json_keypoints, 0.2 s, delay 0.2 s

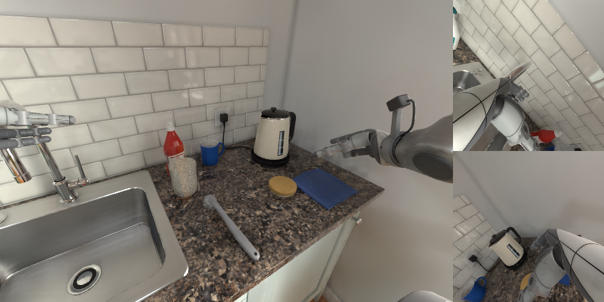R 375 -502 238, 84 26 -48, 23 -97 -11, 74, tips 9 -10 133, 17 112 134, 7 47 80, -11 43 71. L 618 62 334, 46 -85 -26, -79 -52 33, 104, tips 9 10 133, 25 -112 135, 7 -113 135, -11 -113 131. Camera 131 -48 466, 75 -45 -48, -52 -86 0
{"right": {"points": [274.5, -533.0, 295.4, 364.3, -457.0, 243.0, 385.8, -547.5, 232.3], "thumb": [8.7, -10.1, 133.0], "index": [16.8, 112.3, 133.9], "middle": [6.6, 47.3, 80.2], "ring": [-11.2, 43.3, 71.3]}, "left": {"points": [563.1, 163.9, 365.1, 569.5, 29.5, 354.2, 666.7, 94.3, 313.7], "thumb": [8.8, 9.9, 133.1], "index": [24.9, -112.5, 134.8], "middle": [6.5, -112.5, 135.3], "ring": [-11.4, -113.2, 131.3]}}

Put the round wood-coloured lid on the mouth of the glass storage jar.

{"right": {"points": [303.9, -505.7, 231.8, 395.6, -451.1, 159.7, 397.2, -544.4, 151.8], "thumb": [8.8, -9.9, 133.1], "index": [16.7, 112.3, 133.9], "middle": [6.3, 46.6, 80.9], "ring": [-11.3, 43.3, 71.2]}, "left": {"points": [563.2, 163.8, 364.8, 569.6, 29.4, 354.1, 666.9, 94.2, 313.7]}}
